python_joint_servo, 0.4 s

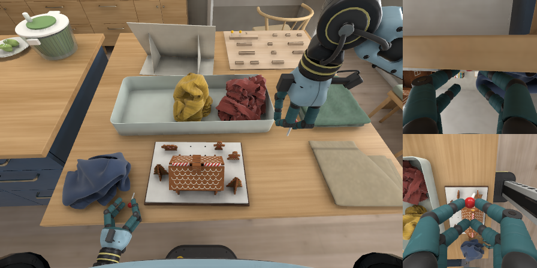R joints 89 56 -72 120 -83 105 64, 400 -197 351, 0 0 -100, -100 0 0, 12, tips 19 -14 131, 19 15 131, -19 7 128, -19 -7 129. L joints -17 54 -68 99 -96 -72 47, 289 250 33, 99 -7 -15, 7 100 0, 29, tips 19 23 131, 19 -23 131, -19 -23 131, -19 23 131. Torso joints 838. Base. Head 0 55. Camera 124 0 687, 57 0 -82, 0 -100 0
right.servo_j([1.549, 0.980, -1.263, 2.089, -1.440, 1.828, 1.123])
right.gripper.move(0.012)
right.move_thumb(0.019, -0.014, 0.131)
right.move_index(0.019, 0.015, 0.131)
right.move_middle(-0.019, 0.007, 0.128)
right.move_ring(-0.019, -0.007, 0.129)
left.servo_j([-0.305, 0.950, -1.183, 1.725, -1.670, -1.252, 0.824])
left.gripper.move(0.029)
left.move_thumb(0.019, 0.023, 0.131)
left.move_index(0.019, -0.023, 0.131)
left.move_middle(-0.019, -0.023, 0.131)
left.move_ring(-0.019, 0.023, 0.131)
torso.move(0.838)
base.move(0.000, 0.000, 0.000)
head.move(0.001, 0.961)

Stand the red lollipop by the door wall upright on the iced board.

right.gripper.move(0.000)
right.move_thumb(0.019, -0.007, 0.129)
right.move_index(0.019, 0.005, 0.127)
right.move_middle(-0.019, 0.005, 0.127)
right.move_ring(-0.019, -0.005, 0.128)
left.servo_j([-0.304, 0.938, -1.185, 1.708, -1.674, -1.252, 0.827])
left.move_middle(-0.019, -0.024, 0.131)
